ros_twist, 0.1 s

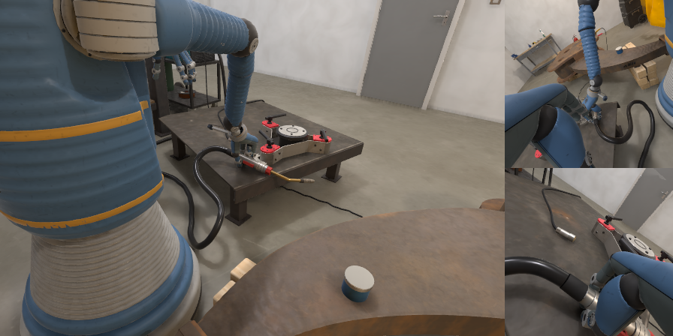R 737 43 27, -1 3 -100, 98 18 0, 0, tips 26 60 195, 41 86 199, 10 80 196, -19 69 90. L 589 373 426, -1 -1 -100, -29 96 0, 154, tips 26 17 196, 37 -167 198, 7 -168 200, -22 -169 194. Camera -244 -802 744, 68 53 -50, 63 -77 4

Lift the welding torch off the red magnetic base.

right_twist: {linear: {x: -0.026, y: 0.017, z: 0.043}, angular: {x: 0.00, y: 0.00, z: 0.00}}
right_gripper: {position: 0.000}
right_thumb: {thumb_x: 0.000, thumb_y: 0.000, thumb_z: 0.000}
right_index: {index_x: 0.000, index_y: 0.000, index_z: 0.000}
right_middle: {middle_x: 0.000, middle_y: 0.000, middle_z: 0.000}
right_ring: {ring_x: 0.000, ring_y: 0.000, ring_z: 0.000}
left_twist: {linear: {x: 0.000, y: 0.000, z: 0.000}, angular: {x: 0.00, y: 0.00, z: 0.00}}
left_gripper: {position: 0.154}
left_thumb: {thumb_x: 0.000, thumb_y: 0.000, thumb_z: 0.000}
left_index: {index_x: 0.000, index_y: 0.000, index_z: 0.000}
left_middle: {middle_x: 0.000, middle_y: 0.000, middle_z: 0.000}
left_ring: {ring_x: 0.000, ring_y: 0.000, ring_z: 0.000}
